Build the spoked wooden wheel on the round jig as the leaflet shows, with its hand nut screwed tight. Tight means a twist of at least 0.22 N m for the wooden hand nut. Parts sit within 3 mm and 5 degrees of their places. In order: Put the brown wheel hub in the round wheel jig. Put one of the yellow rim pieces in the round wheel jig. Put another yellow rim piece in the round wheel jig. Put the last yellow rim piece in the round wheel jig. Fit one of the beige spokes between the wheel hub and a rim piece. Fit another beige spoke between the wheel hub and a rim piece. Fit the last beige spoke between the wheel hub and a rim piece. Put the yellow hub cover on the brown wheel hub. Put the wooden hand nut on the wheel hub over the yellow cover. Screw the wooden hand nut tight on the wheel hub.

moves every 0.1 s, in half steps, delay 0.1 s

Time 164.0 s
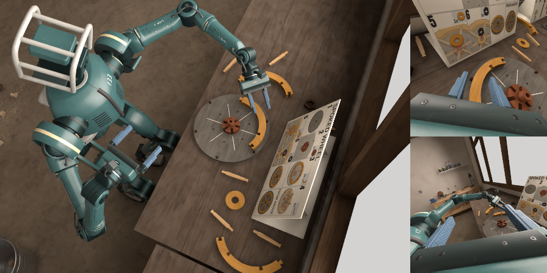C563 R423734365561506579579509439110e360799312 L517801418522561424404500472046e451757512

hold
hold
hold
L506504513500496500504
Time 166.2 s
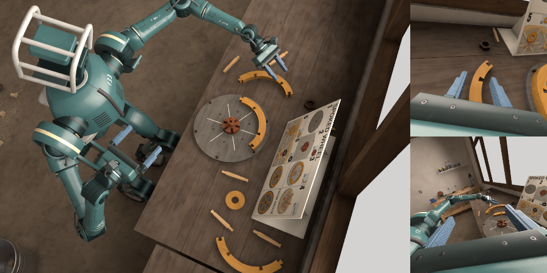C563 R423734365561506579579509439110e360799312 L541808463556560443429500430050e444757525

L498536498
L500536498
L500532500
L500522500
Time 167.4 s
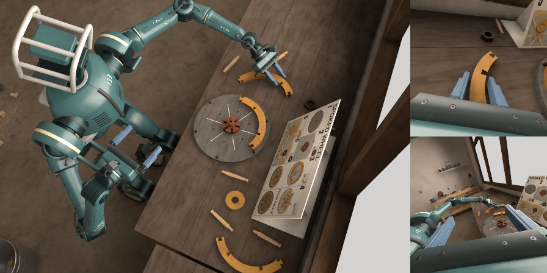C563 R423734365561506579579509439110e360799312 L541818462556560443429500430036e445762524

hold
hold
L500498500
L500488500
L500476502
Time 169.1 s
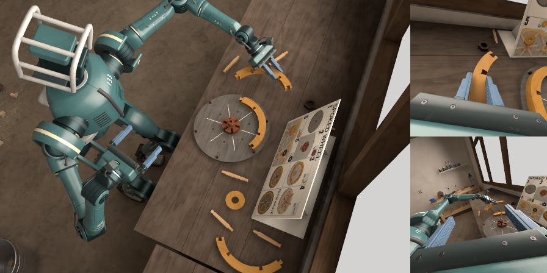C563 R423734365561506579579509439110e360799312 L537805461560560447434500425029e441751527

L461480488500480502500e483456503
L461488488500480502500e484478510
L465494491500480500500e487504516
L465494491500478500500e491520519
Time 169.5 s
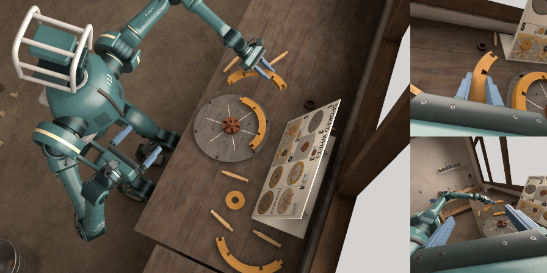C563 R423734365561506579579509439110e360799312 L528801458566560456445499416029e438742529

L453498487500474502500e493532519
L440498483500466500500e498534514
L430498481500462500500e509526497
L426498479500462500500e516514486
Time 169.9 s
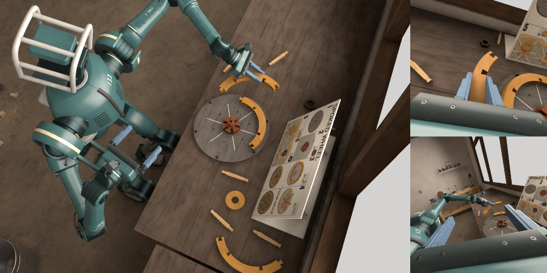C563 R423734365561506579579509439110e360799312 L518800455574561470463500407029e436748532

L425500474500462500500e530502466
L422500470500462502500e538484449
L420502467500462502500e545476432
L420508469502462502500e547476418
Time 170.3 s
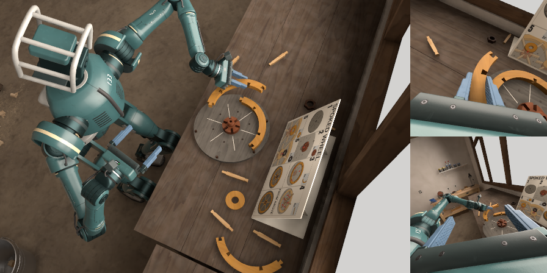C563 R423734365561506579579509439110e360799312 L501799450579560492491499400029e442749526

L421522472502464502500e547482408
L425534474502466502500e542484399
L443534479500472502500e532494414
L462528486500480502500e521504441
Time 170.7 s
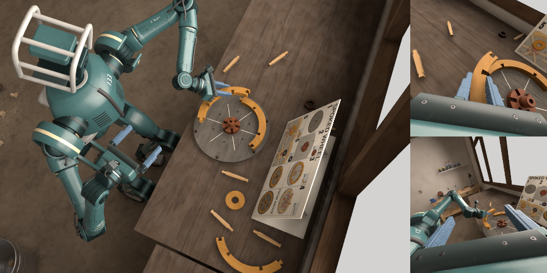C563 R423734365561506579579509439110e360799312 L484803444578561514518499402029e451745507

L481518495
hold
L498502500500500500500
hold
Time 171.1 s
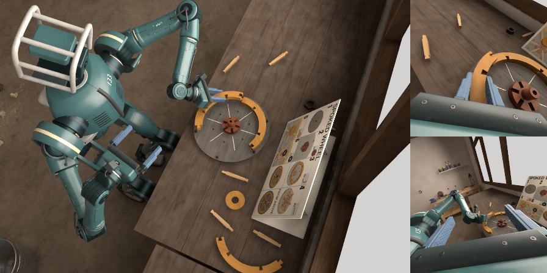C563 R423734365561506579579509439110e360799312 L479807443576562520526499404029e454746499

hold
L502504500
L504510501500500498500
L502510500
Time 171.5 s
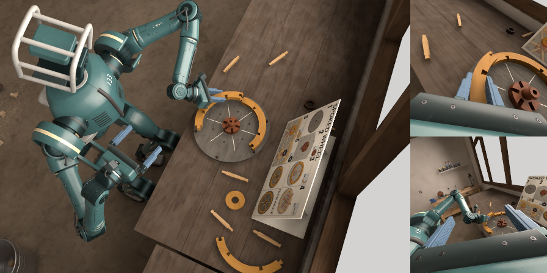C563 R423734365561506579579509439110e360799312 L479808443576561521527499404029e454746499

L500508498
hold
L502504500
L502502502
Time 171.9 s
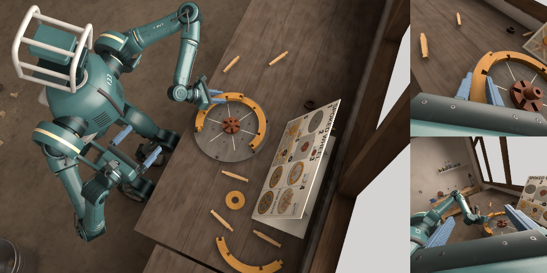C563 R423734365561506579579509439110e360799312 L479809442577561521527499404029e455747498

L500502502
L498502502
L498502500
L498502498
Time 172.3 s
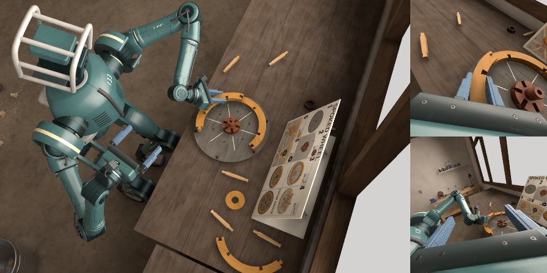C563 R423734365561506579579509439110e360799312 L479810443577561521527499404029e455747498

L501502496
L502504498
L502504500
L500504502
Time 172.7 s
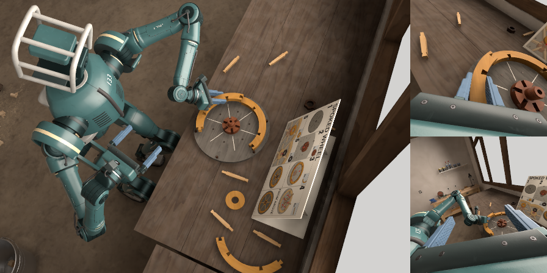C563 R423734365561506579579509439110e360799312 L479810442577560521527499404029e455747498

L500506502
L500506500
hold
hold
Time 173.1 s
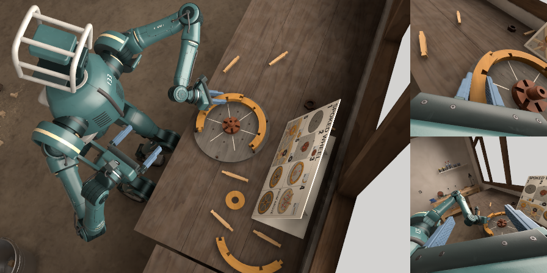C563 R423734365561506579579509439110e360799312 L479812443577561521527499404029e455748498

L500500500
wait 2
L500504500
L500508500
L500510500500500502500
L500508500
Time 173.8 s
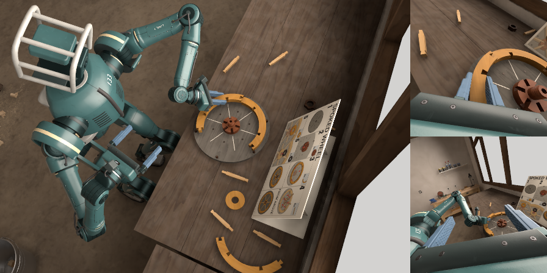C563 R423734365561506579579509439110e360799312 L479813442577561521527499404029e455749498

L500508502
L500508500
L500508500
L500506500
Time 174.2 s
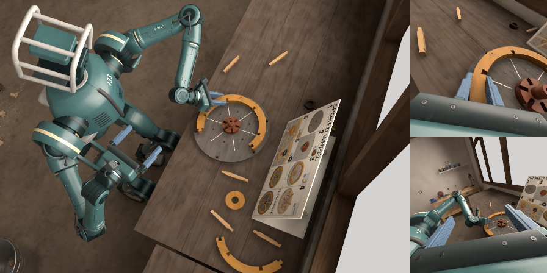C563 R423734365561506579579509439110e360799312 L479815443576561521527499404029e455750498

hold
L500502500
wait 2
L500502500500500500517
hold
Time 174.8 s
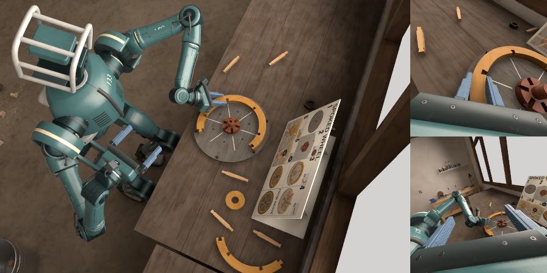C563 R423734365561506579579509439110e360799312 L479815443576561521527499404029e455750497

hold
hold
L500492500
L500478500
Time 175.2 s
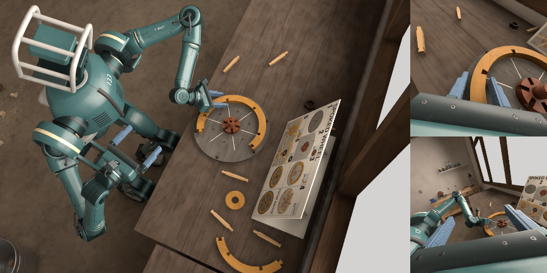C563 R423734365561506579579509439110e360799312 L479815443576561521527499404046e455750497

L500460500
L500440500e488464512
L500442500
L498462500
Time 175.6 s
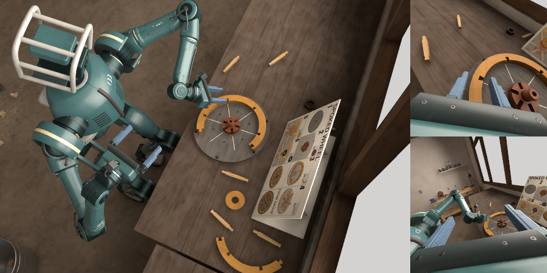C563 R423734365561506579579509439110e360799312 L480805443577561521527499404046e454745499

L500482500
hold
L500498500
hold
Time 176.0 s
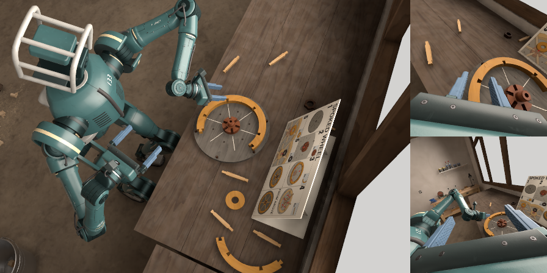C563 R423734365561506579579509439110e360799312 L479801443576561521527500404046e453743501

hold
Re483490489
Re456472471
Re437458460
Re435452462
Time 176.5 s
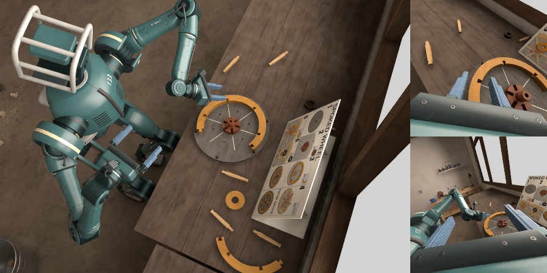C563 R423734365561507579579509439110e355796309 L479801443576561521527499404046e453743501

Re436446466 L500500500500500502500
Re443444473
Re445446477
R500502498e454448485
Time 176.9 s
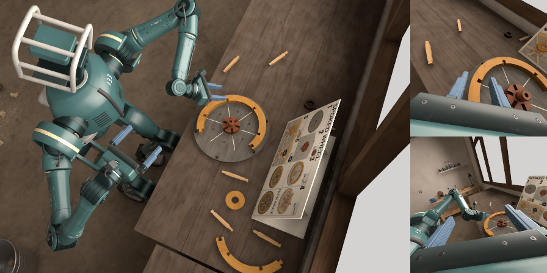C563 R423734366561507579579509439110e342785301 L479801443576562521527500404046e453743501

Re457454487
Re461452490
Re470454495
Re472460496
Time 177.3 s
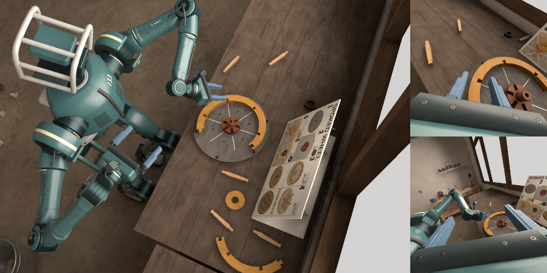C563 R423734365561506579579508439110e333774298 L479801443576562521527500404046e453743501

Re478462499
R500500498e482468499
Re482468501 Le500496500
Re484472502 Le498502500
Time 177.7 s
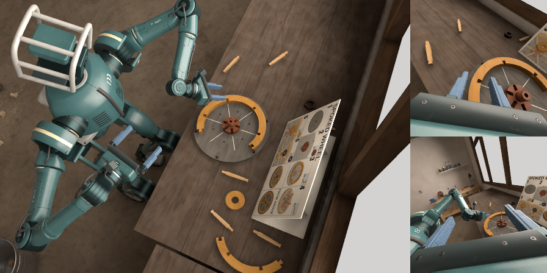C563 R423734365560506579579508439110e328765298 L479801443576562521527500404046e453742501

Re486474502
Re487474504
Re486476502
Re488480502
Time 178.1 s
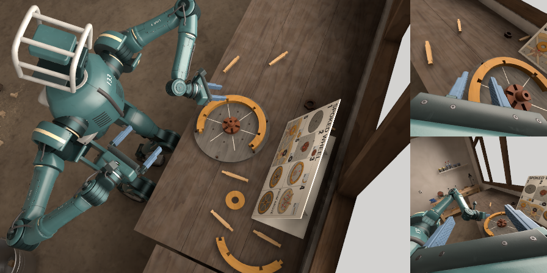C563 R423734365560506579579508439110e325759298 L479802443576562521527500404046e453742501

Re488478502
hold
hold
hold
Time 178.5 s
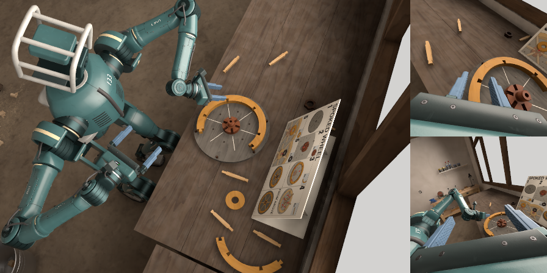C563 R423734366560506579579508439110e323755299 L479801443576562521527500404046e453742501

R508508489500506502460 L509494505500506498500
R517518478497512504460 L519486511500512498500
R530532466493520503460 L531480519500520500500
R540544453491528505460 L542478527500528500500
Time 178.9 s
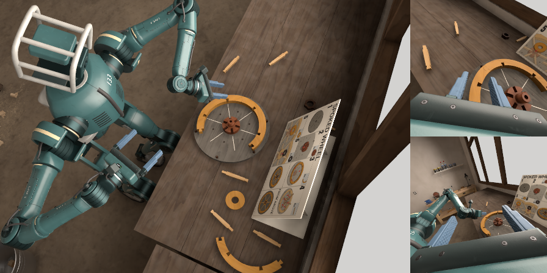C563 R426737362565508575575509434095e322755299 L482799444578561516520500402046e451742504

R547550445491534507460 L548482530500532498500
R550552441491536509500 L550486530500534498500
R548554439493534509500 L552488532500536498500
R548554439493534509500e504486501 L552488532500536498500
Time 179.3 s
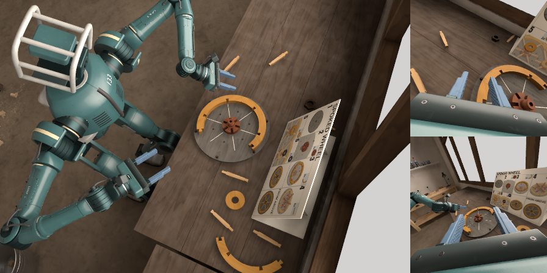C563 R436748350581517556556507417059e321756299 L493795450580560497496500400046e443745523

R548554437493536509500 L550488532500536498500
R548552437493536509500 L548486530500536498500
R544552438492534511500 L546484529500534500500
R542550440494534511500 L544484529498534500500
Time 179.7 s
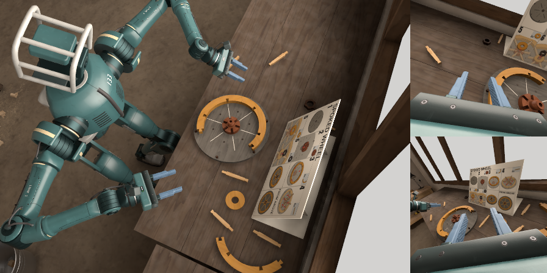C563 R447760337591525533533506406050e324752299 L504793457577559476470500405046e432753538

R542552438496534512500 L544484529498534498500
R544552438496534512500 L542484529498532498500
R544554436496536512500 L533484521500524498500
R542552436496536510500 L522490514500516498500
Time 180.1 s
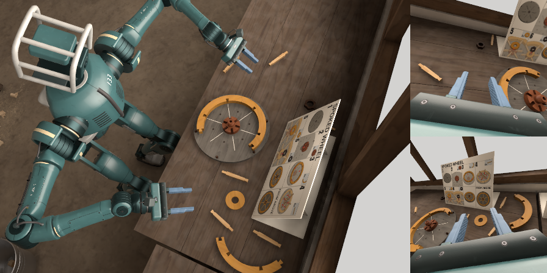C563 R456771323594534509508505400050e331749299 L513789463570558458448499414046e425757543

R542554436498536510500e554506502 L511494508500510498500
R542554436498536512500e560502505
R542552438498536512500
R540552437500536512500
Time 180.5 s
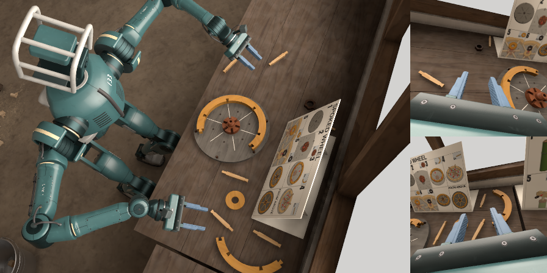C563 R466783309590541484481503402050e342751299 L515787465568557454443500418046e425757543

R540552437502536512500
R540552437502536510500 L500502500
R538554439502536510500
R538554439502536510500e575512528
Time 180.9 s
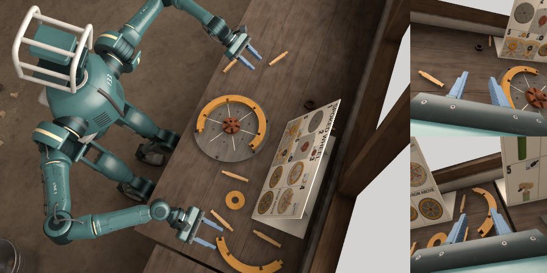C563 R475794296579549462455502410050e357753302 L515788465568557454443500418046e425757543

R535550443504534511500e572512531
R535548447504532511500e571514537
R527538458505524507500
R518526472503516505500
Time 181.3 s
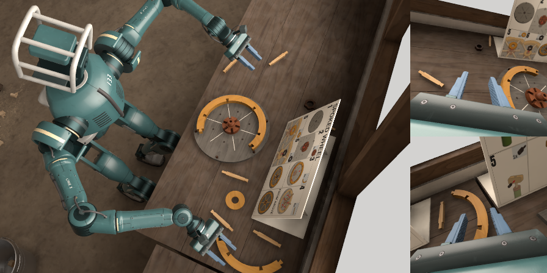C563 R482805284563556446435500424050e373757309 L515788465568558454443500418046e425757543

R506512485502510502500
hold
R500502500
hold
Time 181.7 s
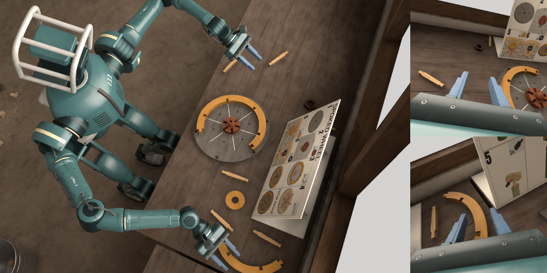C563 R484807281559557443431500428050e378759312 L515788465568557454443500418046e425757543

hold
hold
R502510500
R504522501
R504534501
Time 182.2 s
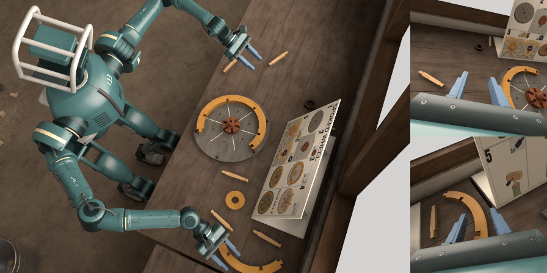C563 R484809281559557443431500428050e378759312 L515788465568557454443500418046e425757543

R502536500
R500530500
R500520500
R500512502
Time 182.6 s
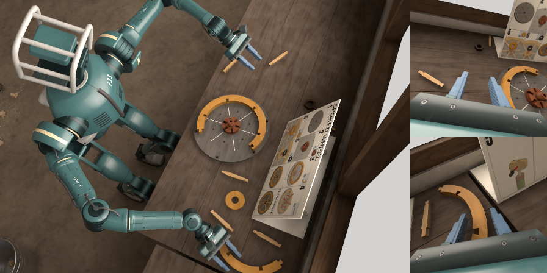C563 R484816281559557443431500428050e380763313 L515788464568557454443500418046e425757543

R500506502
R500502500
hold
hold
R500500500500500498460
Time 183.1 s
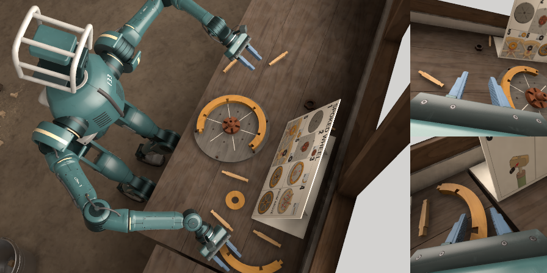C563 R484817281559557443431500428050e380764313 L515788465568557454443500418046e425757543

R500500500500500498460
R500500500500500500460
R500500500498500500464
hold
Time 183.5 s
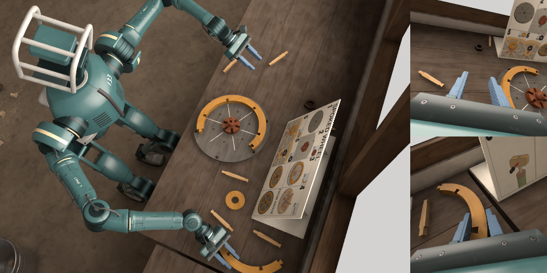C563 R484817281560557443431501428029e380764313 L515788464568557454443500418046e425757543

R500500500500500500500
R500498500
R500488500
R500474500
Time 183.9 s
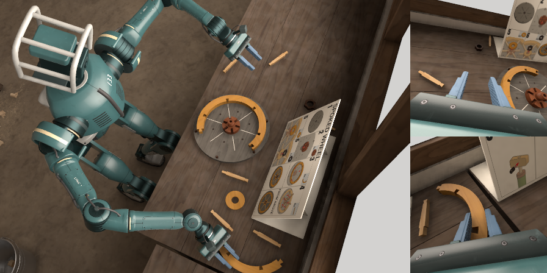C563 R484817281560557443431501428029e380764313 L515788465568557454443500418046e425757543

R500460500
R500456500
R500464500
R500480500
